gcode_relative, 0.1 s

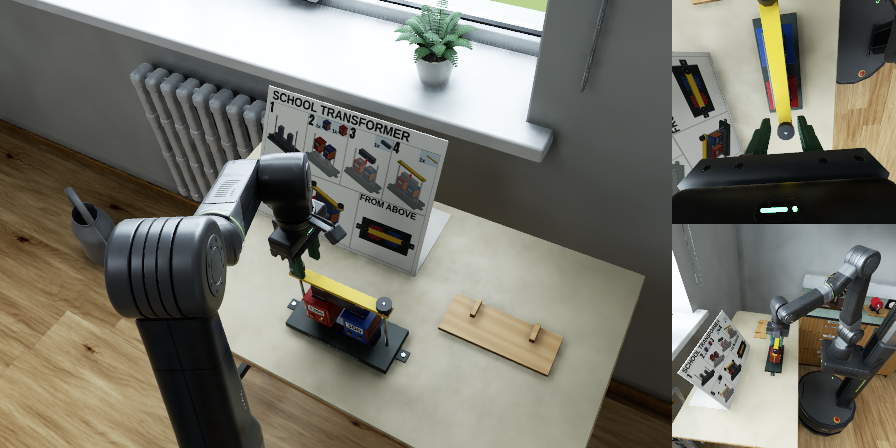R 473 202 191, 0 0 -100, -100 -5 0, 38. Base. Camera 11 -308 1110, 47 43 -77, 58 -81 -10

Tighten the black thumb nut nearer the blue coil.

G91 G1 X2.2 Y-22.6 Z1.8 A0.0 B0.0 C1.1 S40.2
